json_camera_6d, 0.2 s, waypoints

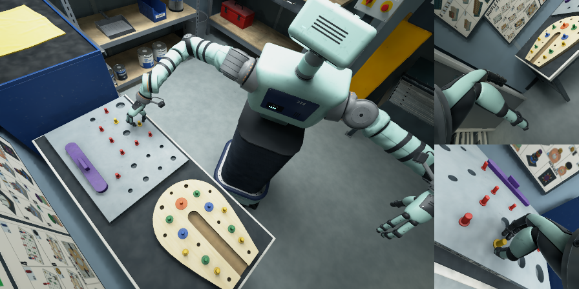R -360 -103 905, -13 53 84, -79 46 -41, 27, tips 13 19 104, 17 59 106, 4 59 105. L 446 190 511, -13 53 84, 71 -55 45, 81, tips 13 10 103, 18 -89 104, 3 -90 105. Base. Camera 794, 13 -53 -84
{"right": {"position": [-0.360, -0.103, 0.905], "rotation": [0.597, 0.718, -0.359, -0.792, 0.456, -0.406], "gripper": 0.027, "thumb": [0.013, 0.019, 0.104], "index": [0.017, 0.059, 0.106], "middle": [0.004, 0.059, 0.105]}, "left": {"position": [0.446, 0.190, 0.511], "rotation": [-0.697, -0.650, 0.303, 0.705, -0.546, 0.453], "gripper": 0.081, "thumb": [0.013, 0.010, 0.103], "index": [0.018, -0.089, 0.104], "middle": [0.003, -0.090, 0.105]}, "base": [0.000, 0.000, 0.000]}

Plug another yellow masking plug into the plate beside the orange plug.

{"right": {"position": [-0.361, -0.102, 0.907], "rotation": [0.597, 0.718, -0.359, -0.792, 0.455, -0.406], "gripper": 0.027, "thumb": [0.013, 0.020, 0.104], "index": [0.017, 0.060, 0.106], "middle": [0.004, 0.059, 0.105]}, "left": {"position": [0.446, 0.190, 0.511], "rotation": [-0.697, -0.650, 0.303, 0.705, -0.546, 0.453], "gripper": 0.081, "thumb": [0.013, 0.010, 0.103], "index": [0.018, -0.089, 0.104], "middle": [0.003, -0.090, 0.105]}, "base": [0.000, 0.000, 0.000]}
